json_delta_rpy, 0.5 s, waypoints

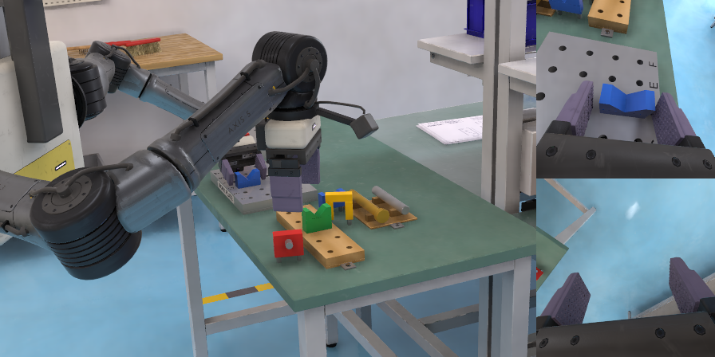R 576 -159 305, 0 0 -100, 0 -100 0, 94. L 259 577 51, 52 -74 -42, -82 -58 0, 70. Base. Camera 846 -1174 699, -27 90 -34, 96 27 -7

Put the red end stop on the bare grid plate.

{"right": {"position": {"x": -0.1, "y": -0.1, "z": -0.1}}, "left": {"position": {"x": 11.1, "y": -22.7, "z": 50.2}, "rotation": {"roll": 0.5, "pitch": -0.3, "yaw": -0.3}, "grip": 0.81}, "base": {"forward": -0.2, "left": -0.1, "turn_left": 0.0}}
